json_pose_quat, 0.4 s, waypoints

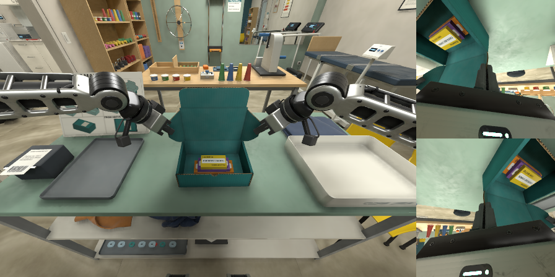R 503 -171 169, 47 34 -82, -65 76 -6, 2. L 501 130 169, 48 -33 -81, 64 77 6, 2. Base. Head 0 40. Camera 125 0 448, 77 0 -64, 0 -100 0
{"right": {"position": [0.503, -0.171, 0.169], "rotation": [0.293, -0.341, 0.890, 0.078], "gripper": 0.002}, "left": {"position": [0.501, 0.130, 0.169], "rotation": [0.295, 0.332, 0.893, -0.075], "gripper": 0.002}, "base": [0.000, 0.000, 0.000], "head": [0.000, 0.699]}

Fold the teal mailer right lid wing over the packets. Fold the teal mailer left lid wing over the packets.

{"right": {"position": [0.485, -0.157, 0.163], "rotation": [0.334, -0.211, 0.918, 0.041], "gripper": 0.000}, "left": {"position": [0.483, 0.115, 0.162], "rotation": [0.335, 0.202, 0.920, -0.037], "gripper": 0.000}, "head": [-0.001, 0.699]}
